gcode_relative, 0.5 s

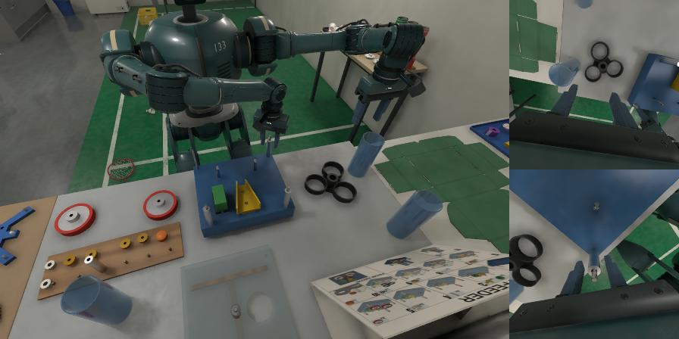R 265 179 131, -1 1 -100, -62 -79 0, 38. L 417 412 292, 0 0 -100, -7 -100 0, 60. Base. Camera 826 -76 693, -62 22 -76, 32 95 1

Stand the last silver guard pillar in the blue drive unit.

T1 G91 G1 X4.1 Y-12.3 Z61.7
